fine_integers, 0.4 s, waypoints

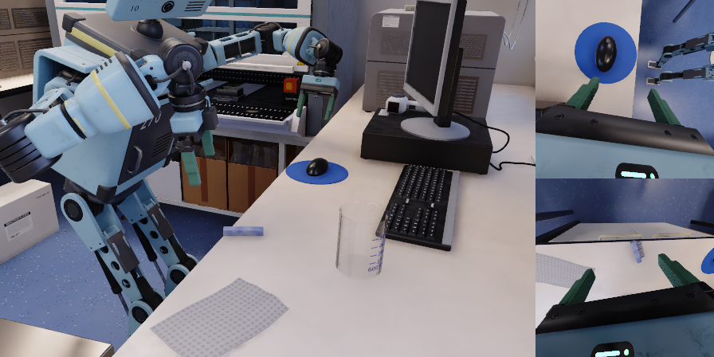R 434 -355 189, 7 16 -98, -24 96 14, 110. L 499 252 144, -6 -49 -87, -99 11 0, 85. Camera 848 -1095 514, -32 86 -39, 94 35 1
43449,-35532,18947,-3594,30189,2327,11000,49892,25212,14431,18059,-20242,4814,8523

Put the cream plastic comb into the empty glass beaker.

45763,-29550,20815,-5429,29336,291,11000,49912,25233,14451,18057,-20233,4816,8523
